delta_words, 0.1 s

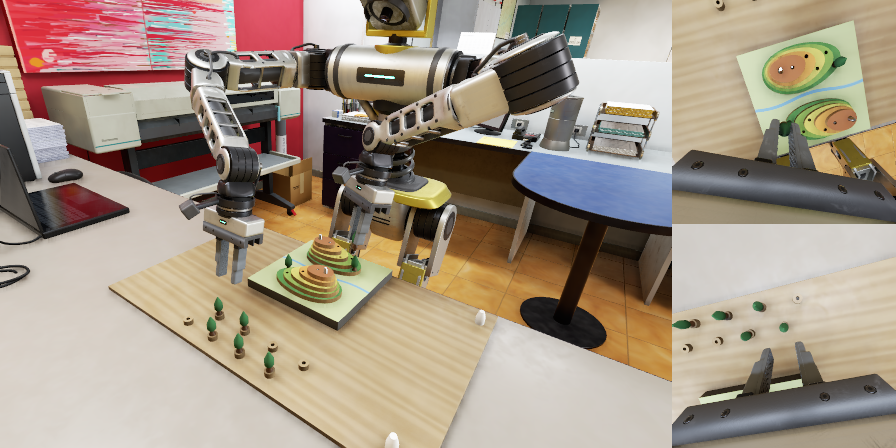R -188 397 603, -12 98 -16, -83 -1 56, 32. L 58 357 697, -18 98 -9, -44 1 90, 15. Base. Camera 496, 2 43 90, 100 -4 0

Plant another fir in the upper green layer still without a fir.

R left 16 down 16 near 16 tipaway 0 L left 1 down 14 away 44 cw 4 close 7
